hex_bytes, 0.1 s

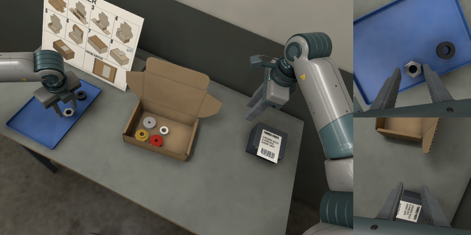R 313 570 370, -5 100 1, 27 0 96, 39. L -298 760 439, -11 99 9, 65 0 76, 48. Camera 806, 12 86 49, 99 -14 0

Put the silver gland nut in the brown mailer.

800800800800800800B1C7F77FD8508008008009F4
